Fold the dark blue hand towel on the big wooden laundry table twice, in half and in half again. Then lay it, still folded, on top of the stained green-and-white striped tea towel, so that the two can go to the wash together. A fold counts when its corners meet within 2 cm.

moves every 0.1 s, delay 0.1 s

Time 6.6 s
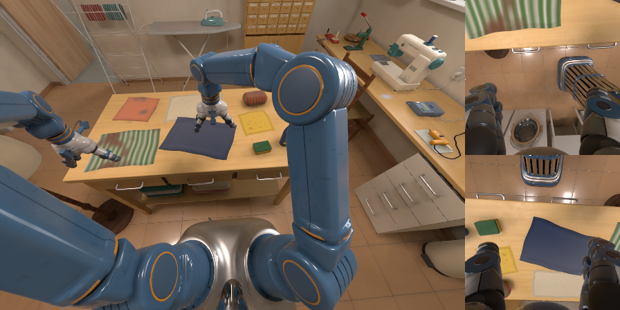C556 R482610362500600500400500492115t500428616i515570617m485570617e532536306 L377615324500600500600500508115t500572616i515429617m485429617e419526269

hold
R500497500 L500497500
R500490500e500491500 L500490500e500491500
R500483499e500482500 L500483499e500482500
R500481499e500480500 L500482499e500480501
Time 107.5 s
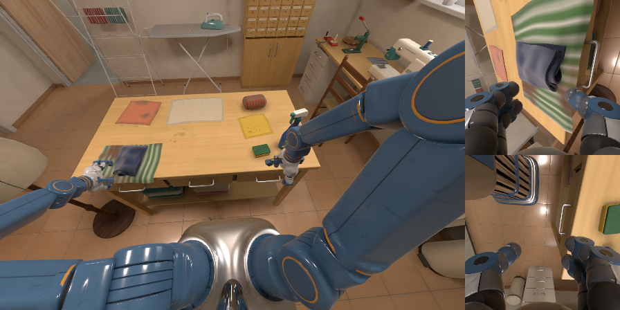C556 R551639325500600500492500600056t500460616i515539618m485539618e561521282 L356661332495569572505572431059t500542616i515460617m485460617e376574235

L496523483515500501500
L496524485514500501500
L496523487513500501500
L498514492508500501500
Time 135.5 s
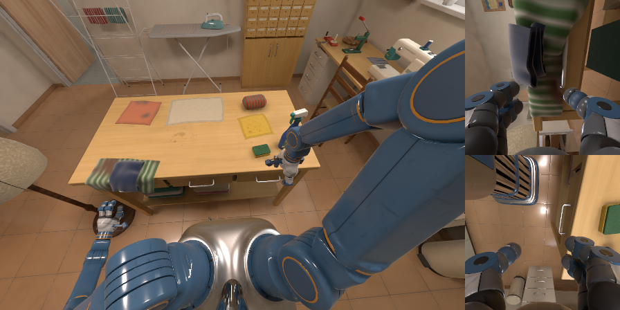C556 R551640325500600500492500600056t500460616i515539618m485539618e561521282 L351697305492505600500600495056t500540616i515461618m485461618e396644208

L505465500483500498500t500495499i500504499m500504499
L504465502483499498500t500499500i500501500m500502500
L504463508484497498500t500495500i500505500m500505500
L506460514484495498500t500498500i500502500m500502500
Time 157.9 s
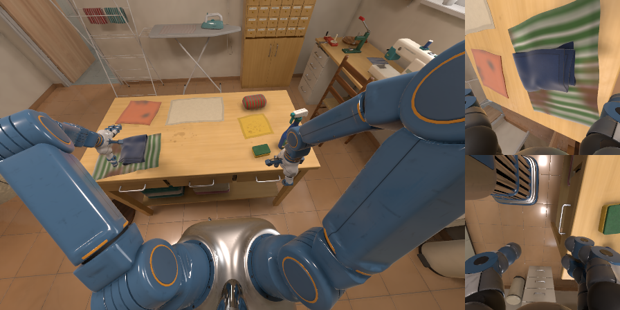C556 R551639325500600500492500600056t500460616i515539618m485539618e561521282 L359649366495588547506547412115t500591600i515409603m485410603e405555295

Lt500488511i500513511m500512510
Lt500483514i500517513m500518513
Lt500484512i500516511m500516511
Lt500489507i500512507
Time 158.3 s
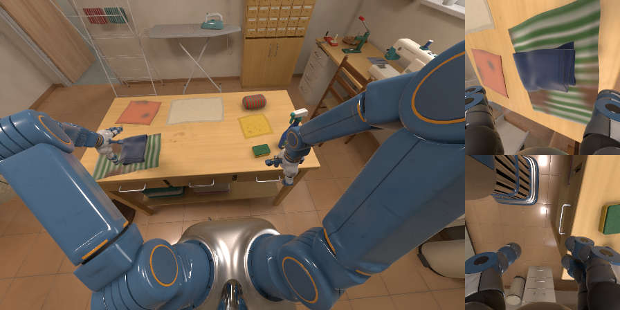C556 R551639325500600500492500600056t500460616i515539618m485539618e561521282 L359649366495588547506547412115t500580611i515420613m485421613e405555295

Lm500506503
Lt500498501i500503501
hold
L500501501t500495500i500505499m500506500
L501503503t500488500i500511500m500511500
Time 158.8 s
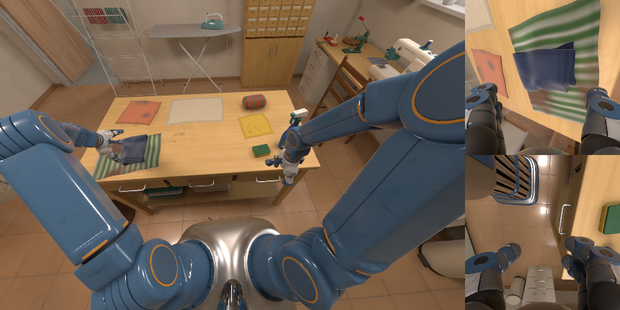C556 R551639325500600500492500600056t500460616i515539618m485539618e561521282 L359649366495588547506547412115t500572616i515430618m485430617e405556295

L502505504t500488500i500511500m500512500
L502506505t500489499i500511499m500511499
L502506505t500489499i500510499m500511499
L502505504t500488500i500511500m500511500
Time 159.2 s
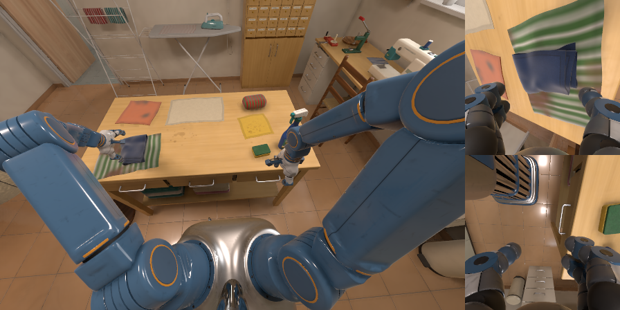C556 R551639325500600500492500600056t500460616i515539618m485539618e561521282 L360651367495588547506547412095t500560616i515442618m485442618e405557297

L502505504t500488500i500512500m500512500
L502506505501500499500t500487500i500512500m500512500
L502506505t500488500i500512500m500512500
L501506504t500488500i500512500m500512500
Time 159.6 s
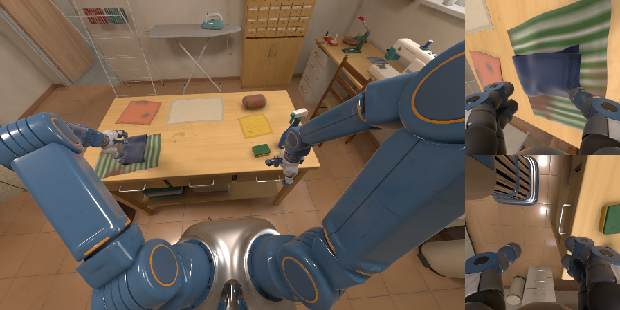C556 R551639325500600500492500600056t500460616i515539618m485539618e561521282 L361654370496588547506548412069t500546616i515454617m485455617e405560298

L502506504t500489500i500512500m500512500
L502506504t500497500i500502500m500502500
L502505505t500499500i500502500m500502500
L502505505t500499500i500501500m500501500
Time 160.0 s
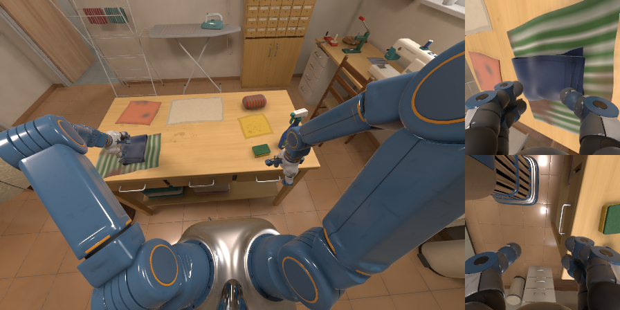C556 R551639325500600500492500600056t500460616i515539618m485539618e561521282 L361657372496588548506548412046t500535616i515466618m485466617e405562300

L502506505t500494499i500505499m500505499
L501506504t500498500i500503500m500502500e503507506
L501505504t500498499i500502499m500502499
L502505505t500494498i500505499m500505499
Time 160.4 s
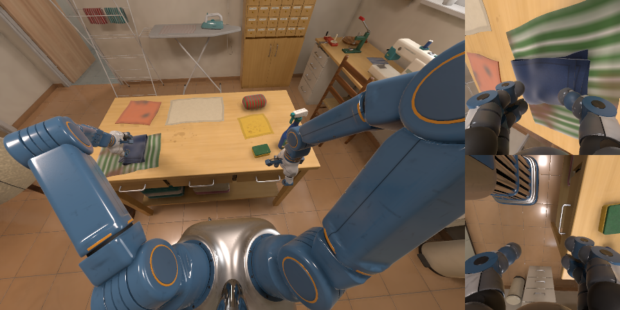C556 R551639325500600500492500600056t500460616i515539618m485539618e561521282 L362659374496588548507548412041t500532616i515468617m485468617e406565302

L502505505t500499500i500501500m500501500
L502506504t500497499i500503499m500503499
L502506505500500499500t500503501i500499501m500499501
L502506505
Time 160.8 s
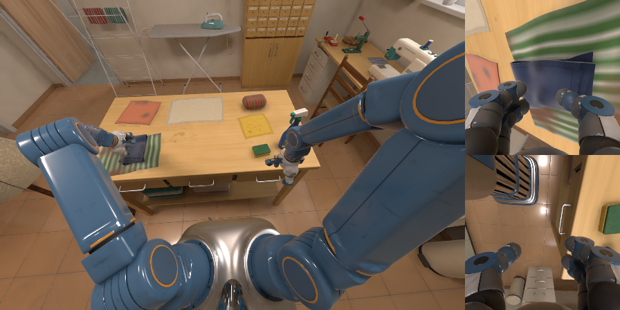C556 R551639325500600500492500600056t500460616i515539618m485539618e561521282 L363662376496588548507548412037t500530615i515470617m485470617e406568304

L502506504
L502505504
L502505505
L502506505
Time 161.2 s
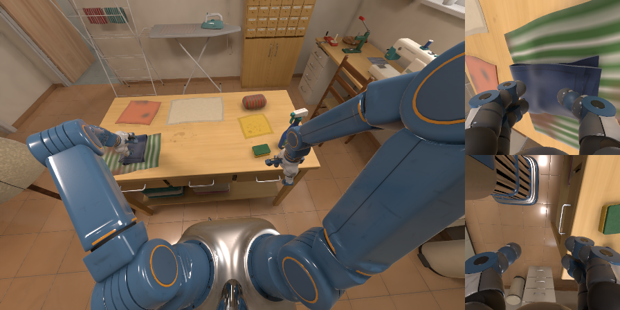C556 R551639325500600500492500600056t500460616i515539618m485539618e561521282 L364664378497588547507548412040t500532616i515469618m485469618e407571305

L502505503
hold
hold
hold
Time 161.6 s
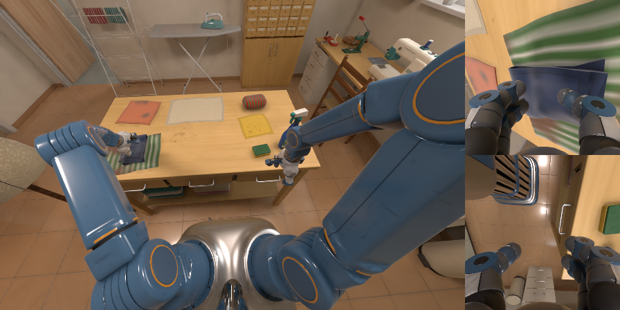C556 R551639325500600500492500600056t500460616i515539618m485539618e561521282 L364667380497588547507548412040t500532616i515469618m485469618e407573306

L500506501
L500512502
L500513501
L500511500
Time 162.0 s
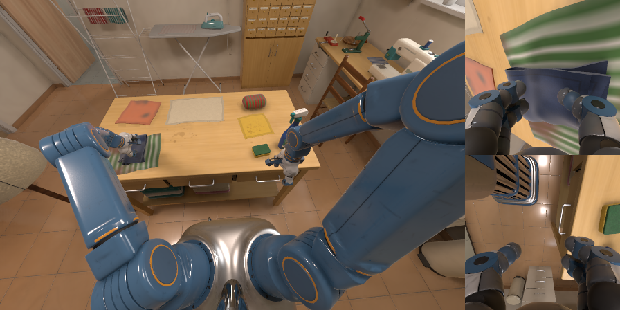C556 R551639325500600500492500600056t500460616i515539618m485539618e561521282 L364670380497588547507548412040t500532616i515469618m485469618e407576307

L500509499
L500507499
L500504498
L500502496
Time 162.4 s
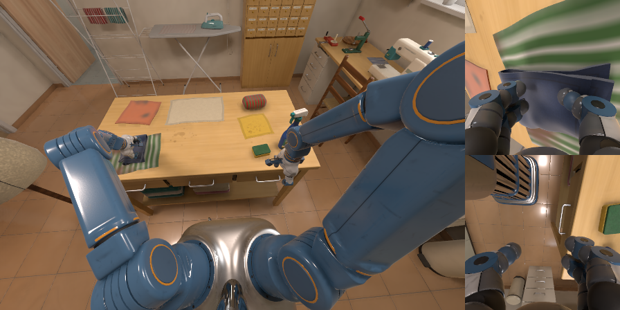C556 R551639325500600500492500600056t500460616i515539618m485539618e561521282 L364674380497588548507548412040t500532616i515469618m485469618e406579307

L501501493
L502501492t500501501
L502500491
L501501491
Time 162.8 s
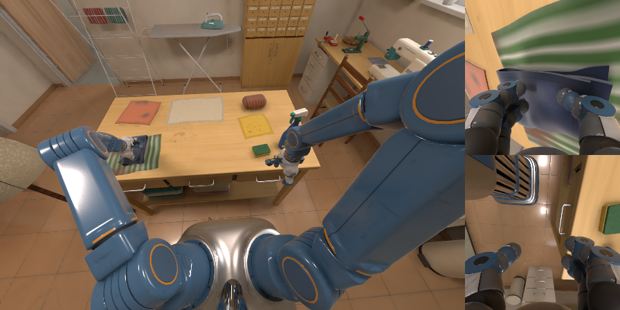C556 R551639325500600500492500600056t500460616i515539618m485539618e561521282 L365674378496588548507548412039t500531615i515469618m485469618e405577306

L501500493t500502501
L501500495t500503501
L500501497
hold
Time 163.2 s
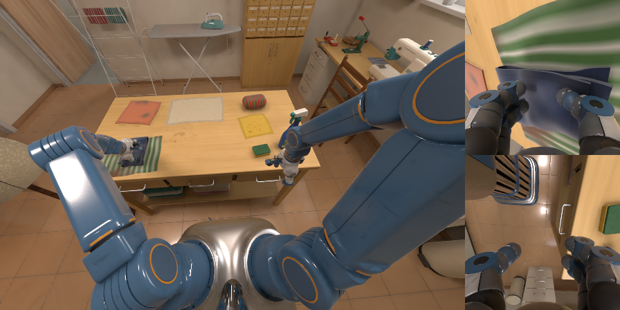C556 R551639325500600500492500600056t500460616i515539618m485539618e561521282 L365674375496588548507548412039t500531616i515469618m485469618e404575304

L500500499t500503501
Lt500504501
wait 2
L500499500
L500497500t500504500
L501498498
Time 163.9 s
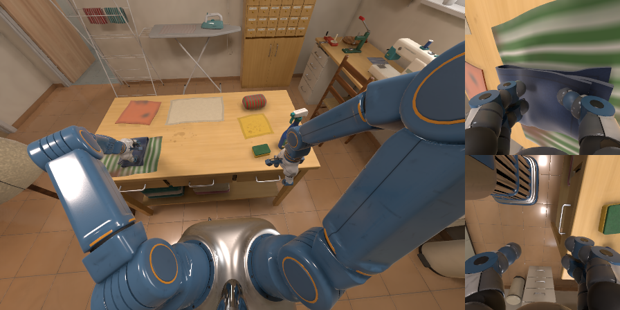C556 R551639325500600500492500600056t500460616i515539618m485539618e561521282 L365674375497588548507548412040t500532616i515469618m485469618e404575304

L502499496
L502499495
L503500494
L503500495t500501501
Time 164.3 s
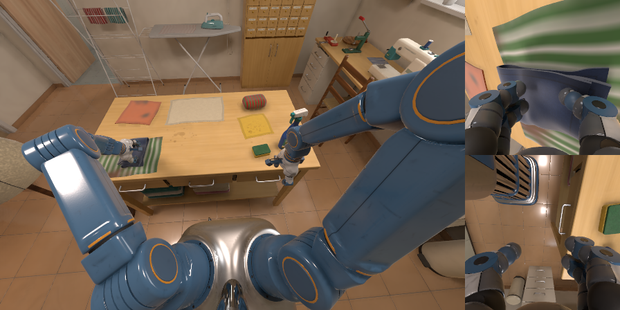C556 R551639325500600500492500600056t500460616i515539618m485539618e561521282 L366673373496588548507548412042t500534616i515469618m485469618e403573303

L502500496
Lt500500501
hold
L500500499
Lt500500499
hold
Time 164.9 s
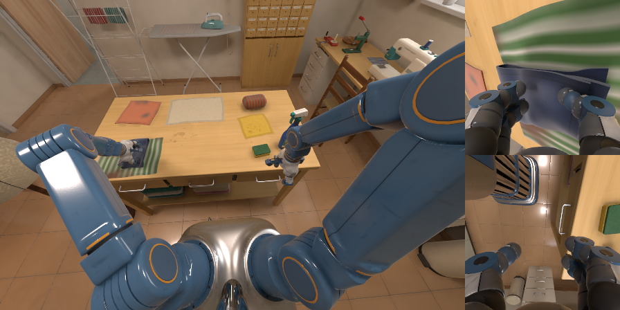C556 R551639325500600500492500600056t500460616i515539618m485539618e561521282 L367673372497588548507548412040t500532616i515469618m485469618e403572302

hold
L500499500
L500498500
L500498499t500501501
L501499497
L502499495
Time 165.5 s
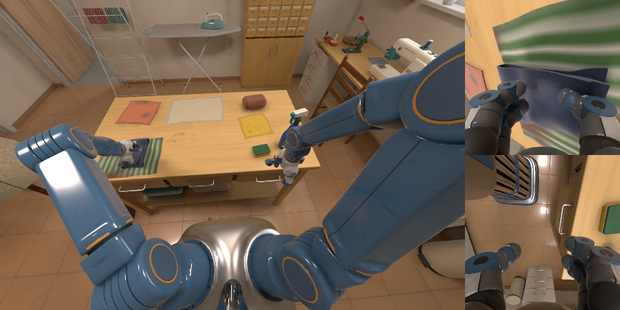C556 R551639325500600500492500600056t500460616i515539618m485539618e561521282 L367673372497588548507548412041t500532615i515469618m485469618e403571302

L502499494
L502500495
L501500496
Lt500499500
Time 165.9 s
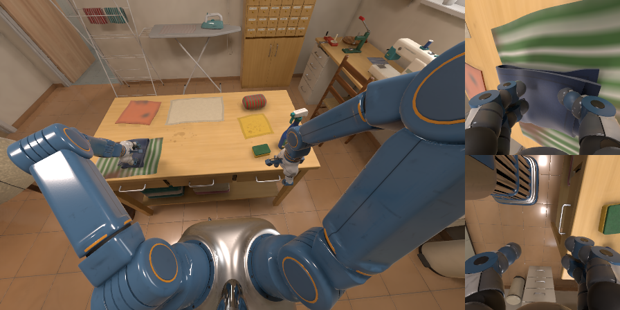C556 R551639325500600500492500600056t500460616i515539618m485539618e561521282 L368673370496588548507548412041t500532616i515469618m485469618e402570301

Lt500499500
Lt500501500
Lt500501500
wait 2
L500495500
L500491500
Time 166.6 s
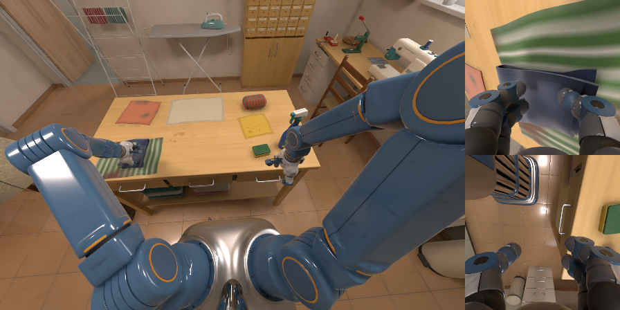C556 R551639325500600500492500600056t500460616i515539618m485539618e561521282 L368673369497588548507548412040t500532616i515469618m485469618e402569300

L500491500
L500493500
L498495504
L496496509
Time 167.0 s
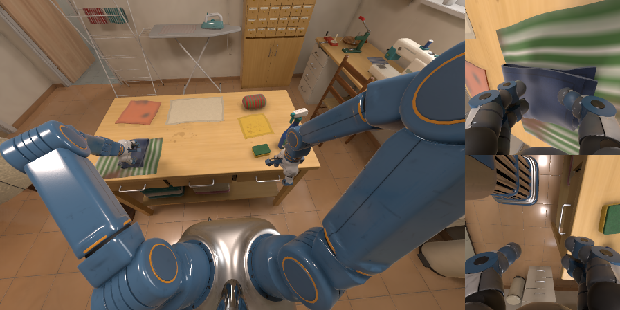C556 R551639325500600500492500600056t500460616i515539618m485539618e561521282 L367669370497588548507548412041t500532616i515469618m485469618e403567300

L494497514
L494498515
L496499509
hold
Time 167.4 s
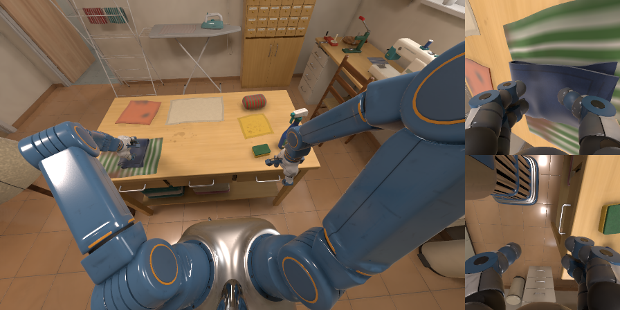C556 R551639325500600500492500600056t500460616i515539618m485539618e561521281 L365668375497588547507548412041t500532616i515469618m485469618e404570303

hold
hold
L500505499
L500510499
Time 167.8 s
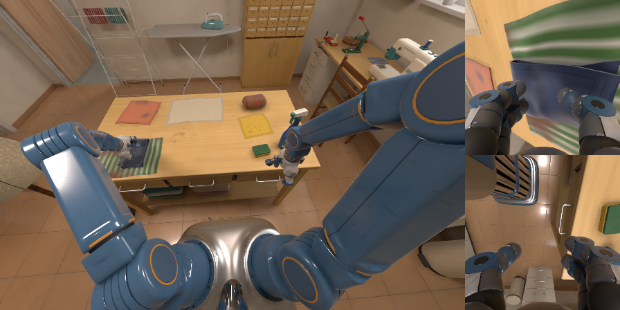C556 R551639325500600500492500600056t500460616i515539618m485539618e561521282 L365668375496588548507548412041t500532616i515469618m485469618e405571304

L500510498
L500507497
L501504495
L502502495
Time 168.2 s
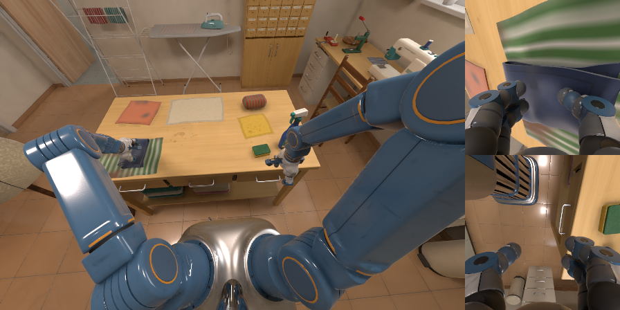C556 R551639325500600500492500600056t500460616i515539618m485539618e561521282 L365673374496588548507548412041t500532616i515469618m485469618e403573304

L502501494
L502500494t500499500
L502500494
L502500494
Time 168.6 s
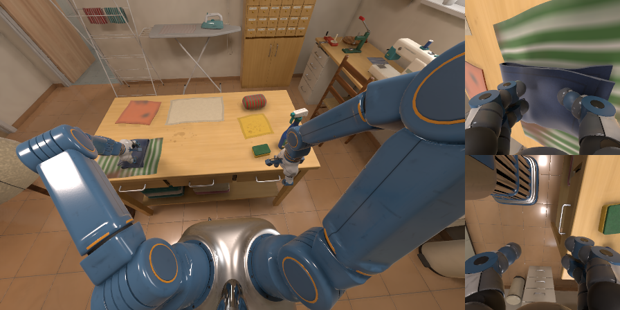C556 R551639325500600500492500600056t500460616i515539618m485539618e561521282 L366673372496588548507548412040t500532616i515469618m485469618e402572302

L502500493t500501500
L503500493
L503500495
L502499496
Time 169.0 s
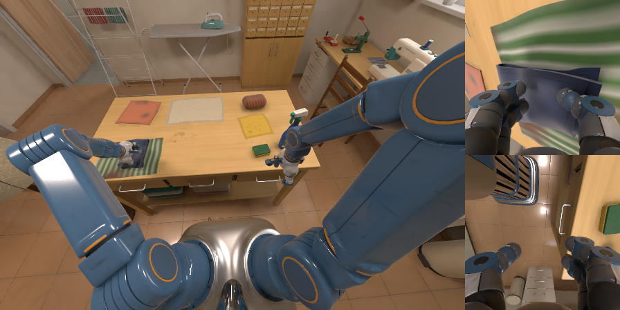C556 R551639325500600500492500600056t500460616i515539618m485539618e561521282 L367673369497588548507548412040t500531616i515469618m485469618e401570300

hold
L500500499t500501500
hold
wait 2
L500494499502500500500
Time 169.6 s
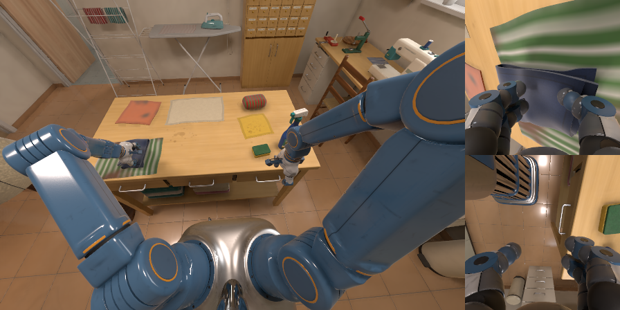C556 R551639325500600500492500600056t500460616i515539618m485539618e561521282 L367673369497588548507548412040t500532616i515469618m485469618e401569300

L501489498503500500500t500501501e498490493
L501489497503500500500
L504492498504500500500
L510496494507500500500t500499500
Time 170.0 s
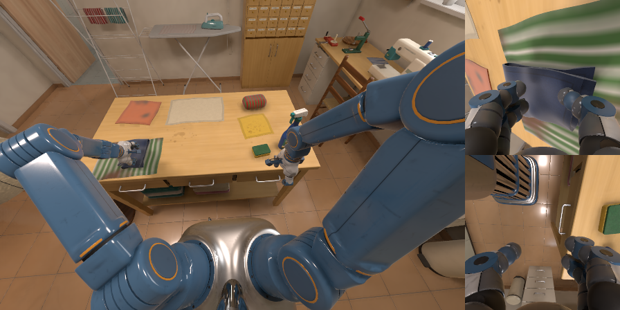C556 R551639325500600500492500600056t500460616i515539618m485539618e561521282 L368669368496586551507551414041t500533616i515469618m485469618e400566297

L516499490508500501500
L519500488509500501500
L521499490509500500500
L517501493508500500500
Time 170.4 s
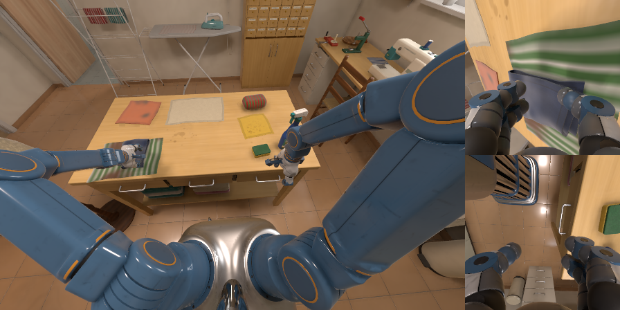C556 R551639325500600500492500600056t500460616i515539618m485539618e561521282 L375669364495579561507561421040t500532616i515469618m485469618e388568282

L513504497508500501500
L510508498508500501500
L508511498507500500500
L505508499505500500500
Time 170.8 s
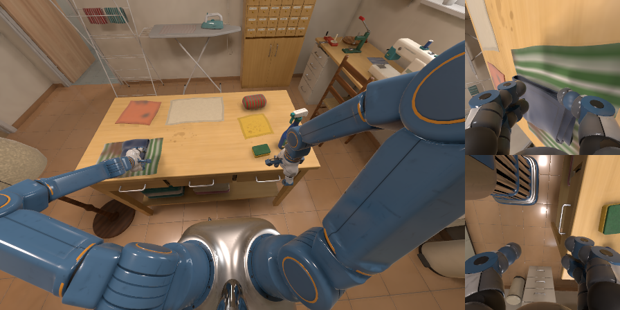C556 R551639325500600500492500600056t500460616i515539618m485539618e561521282 L381672362494572569506570429040t500532616i515469618m485469618e377582266

hold
hold
hold
L499503500
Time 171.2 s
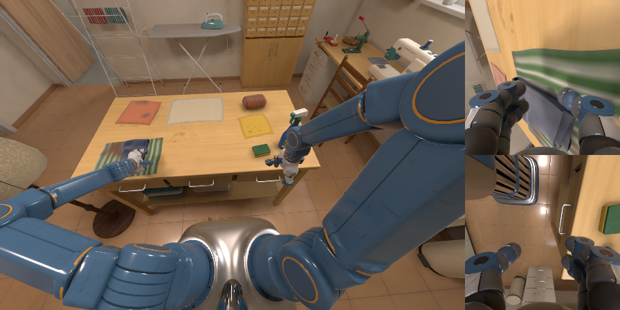C556 R551639325500600500492500600056t500460616i515539618m485539618e561521282 L381673362494570572506572431040t500532616i515469618m485469618e375588262

L497507500
L497507500
L497504500
L496502499
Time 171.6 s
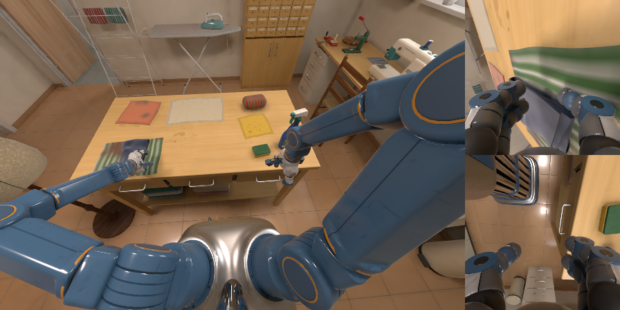C556 R551639325500600500492500600056t500460616i515539618m485539618e561521282 L380676362494570572506572431040t500532616i515469618m485469618e375590262

L494500499
L492500500
L492500500
L493500499
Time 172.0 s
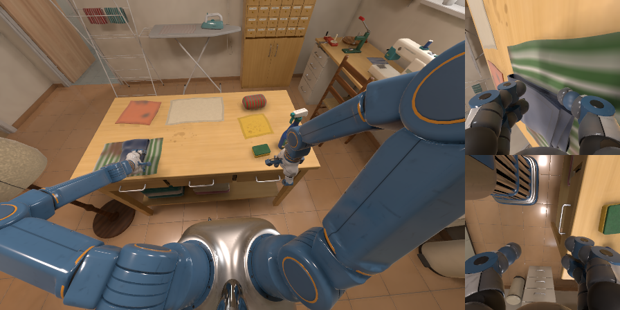C556 R551639325500600500492500600056t500460616i515539618m485539618e561521282 L377676362494570572506572431040t500532616i515469618m485469618e375590263

L494499500
L495499500
L496500500
hold
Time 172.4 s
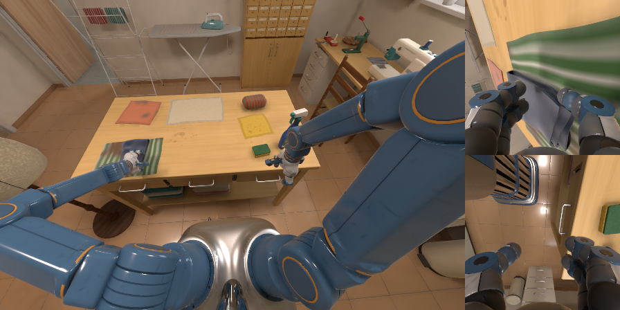C556 R551639325500600500492500600056t500460616i515539618m485539618e561521282 L375676362494570572506572431040t500532616i515469618m485469618e375589263

hold
hold
L503498499
L506496499
L505494499499500500500
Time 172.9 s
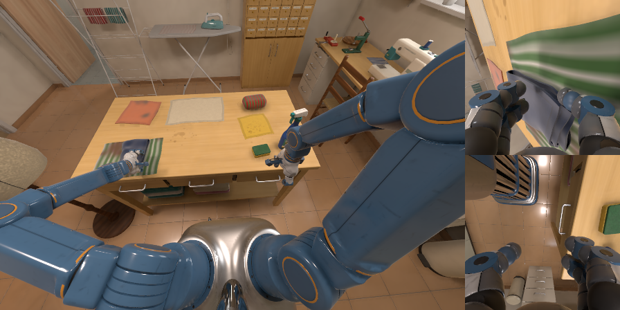C556 R551639325500600500492500600056t500460616i515539618m485539618e561521282 L375676362494570572506572431040t500532616i515469618m485469618e375589263

L502492500498500500500
L500488502495501499500
L498484502491501499500
L494482504490500499500
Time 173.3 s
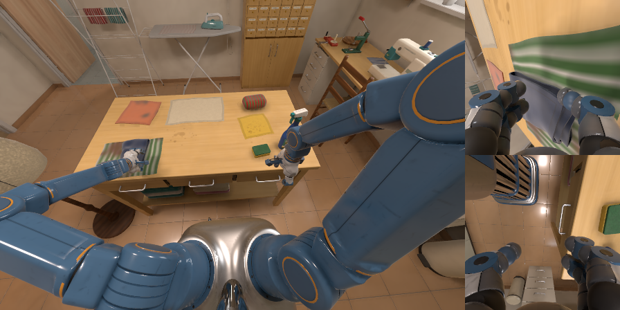C556 R551639325500600500492500600056t500460616i515539618m485539618e561521282 L376672362495574568506568427040t500532616i515469618m485469618e380576271

L491483505490500499500
L484486505491499499500
L477488506491499500500
L472492505491500500500
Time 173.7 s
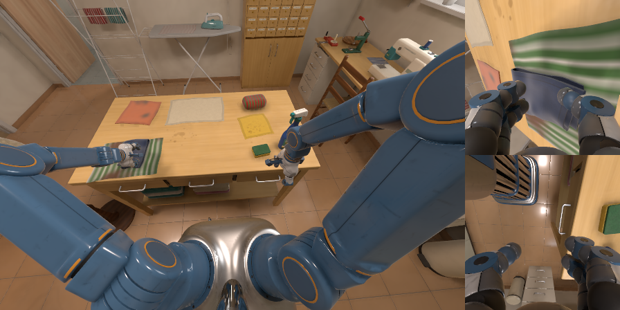C556 R551639325500600500492500600056t500460616i515539618m485539618e561521282 L372666364496581558507558419040t500532616i515469618m485469618e392563285

L471494505491500500500
L481498502494500500500
hold
hold
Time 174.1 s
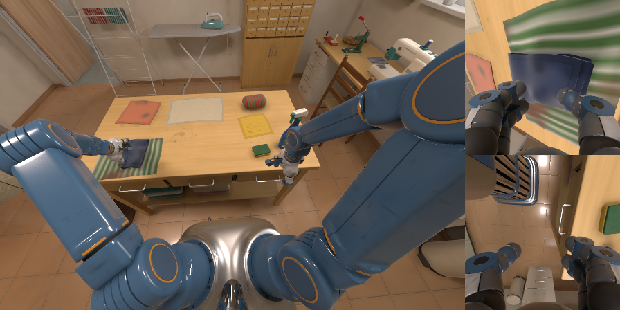C556 R551639325500600500492500600056t500460616i515539618m485539618e561521282 L362663366497588548507548413040t500532616i515469618m485469618e402563297

hold
hold
hold
L493501509502493501500
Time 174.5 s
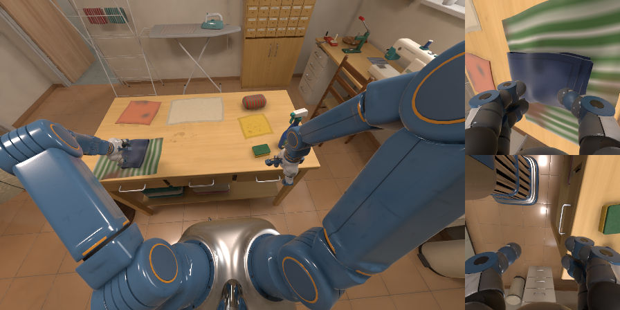C556 R551639325500600500492500600056t500460616i515539618m485539618e561521282 L361663366497588548507548413040t500532616i515469618m485469618e402564298

L487502518505486502500
L486503521506484502500
L487504520507484502500
L489504516507484502500
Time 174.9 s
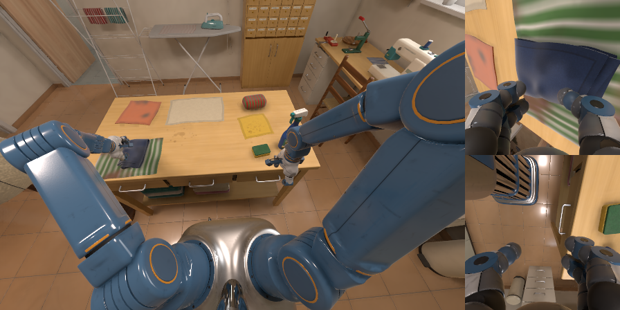C556 R551639325500600500492500600056t500460616i515539618m485539618e561521282 L357664372487585551520553418040t500532616i515469618m485469618e403567301

L491505511506484502500
L495507507504489502500
L497510503503494501500
L498511501
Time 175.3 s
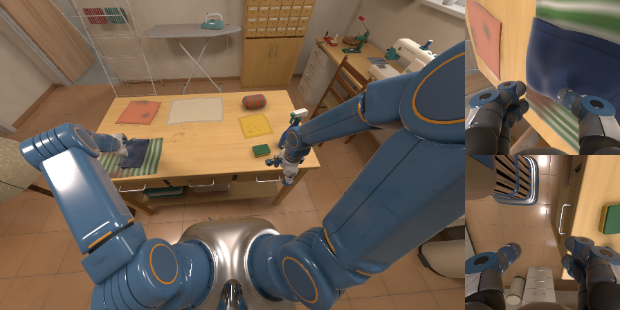C556 R551639325500600500492500600056t500460616i515539618m485539618e561521282 L353667378473580554535560429040t500532616i515469618m485469618e404572303

L499513500501500501500
L499513500
L500510500501500500500
L500505500501500500500
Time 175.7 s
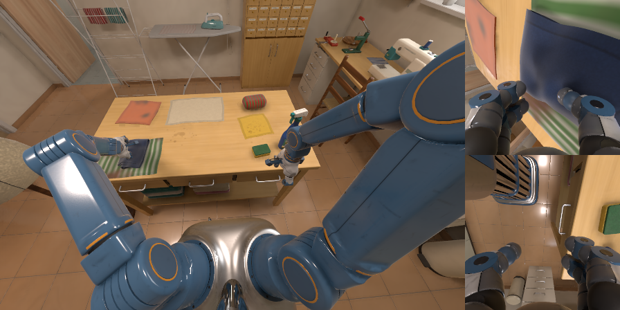C556 R551639325500600500492500600056t500460616i515539618m485539618e561521282 L352672378471578555536562430040t500532616i515469618m485469618e401577302

L500503500t500501500
L499502503
L498502507t500502500
L497502512
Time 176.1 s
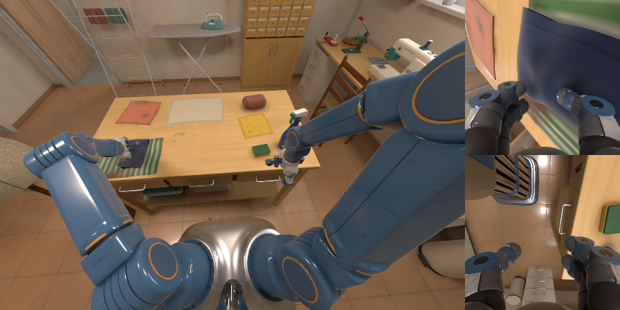C556 R551639325500600500492500600056t500460616i515539618m485539618e561521282 L352674379471578555536563431039t500531616i515469618m485469618e400578302

L496502516t500502500
L496502518
L497501517
L497501515t500502501
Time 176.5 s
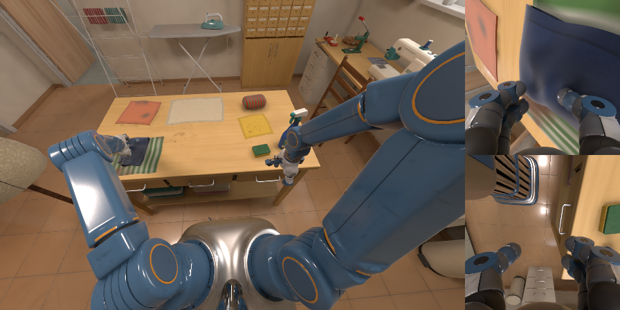C556 R551639325500600500492500600056t500460616i515539618m485539618e561521282 L351674384471578555536562431040t500531615i515469618m485469618e405583308

L498501513
L499502508
L499501504
L500498502
